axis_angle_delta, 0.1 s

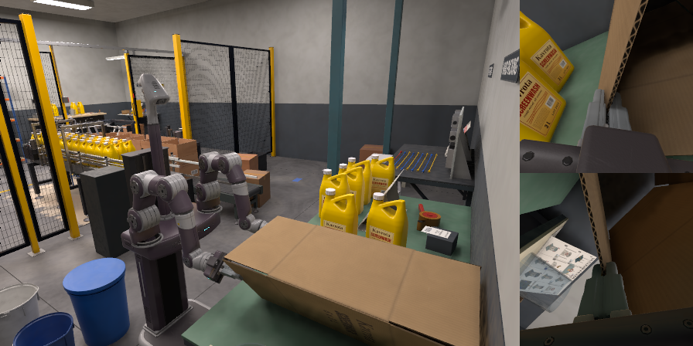R 565 -193 195, 100 -1 4, -1 81 58, 3. L 567 171 148, 94 22 -26, 3 -81 -58, 7. Base. Camera 1136 -858 806, -56 78 -29, 82 57 -3

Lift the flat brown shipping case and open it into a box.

right position: -0.2 1.5 2.6; rotation: -1.00 -0.02 0.09 14.4; gripper: 0.0
left position: 0.0 -0.1 2.1; rotation: -1.00 -0.07 0.01 14.7; gripper: 0.0
base: 0.0 0.0 0.0
